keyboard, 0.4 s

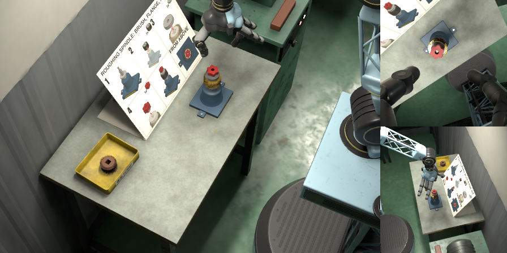R 85 1376 1155, 0 100 0, 93 0 36, 77, tips 0 -51 175, 30 122 159, 0 49 178, -30 122 159. Camera 1656, 0 85 53, 100 0 0

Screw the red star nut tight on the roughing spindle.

> d10 r34 w2 q10 z10 thumb 0 -3 0 middle 0 3 0 ring 0 1 -1
